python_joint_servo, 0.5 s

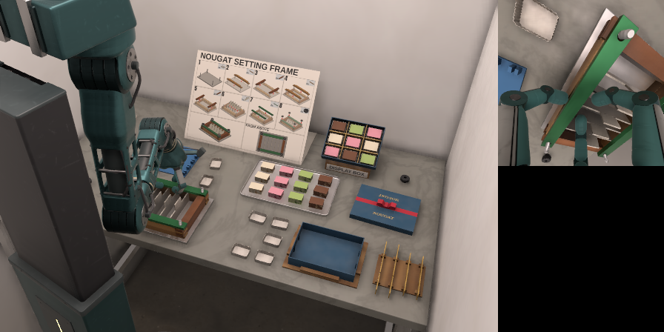R joints -29 -13 119 -7 -73 -165, 314 122 43, -11 0 -99, -96 -25 11, 38, tips 0 -30 136, 23 13 135, -23 13 136. Torso joints 796. Base. Camera -444 -698 1012, 63 45 -63, 57 -82 0
arm.servo_j([-0.500, -0.228, 2.083, -0.122, -1.276, -2.880])
arm.gripper.move(0.038)
arm.move_thumb(0.000, -0.030, 0.136)
arm.move_index(0.023, 0.013, 0.135)
arm.move_middle(-0.023, 0.013, 0.136)
torso.move(0.796)
base.move(0.000, 0.000, 0.000)

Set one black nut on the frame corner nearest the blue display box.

arm.servo_j([-0.508, -0.208, 2.197, -0.125, -1.411, -2.901])
arm.gripper.move(0.040)
arm.move_thumb(0.000, -0.029, 0.136)
arm.move_index(0.025, 0.014, 0.136)
arm.move_middle(-0.024, 0.014, 0.137)
